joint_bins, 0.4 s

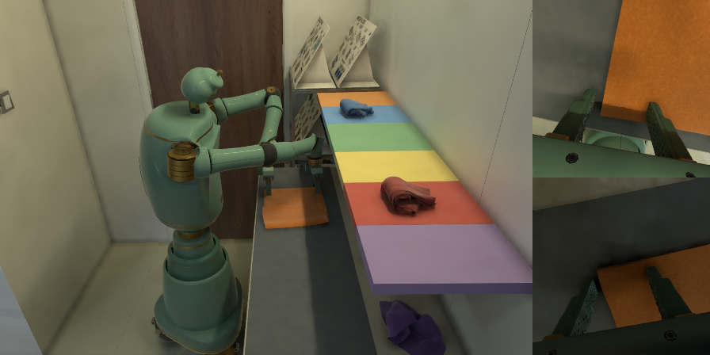R joints 93 -23 -105 28 122 -93 76, 569 98 869, 7 -3 -100, 5 -100 4, 58. L joints 111 24 -121 126 103 -71 124, 354 85 870, 0 -4 -100, 6 -100 4, 58. Torso joints 289. Base. Camera 415 -1417 1767, -4 87 -49, 100 3 -3

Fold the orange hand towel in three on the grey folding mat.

125 126 128 122 126 130 124 134 125 127 127 126 125 129 128 134 128 128 128 128
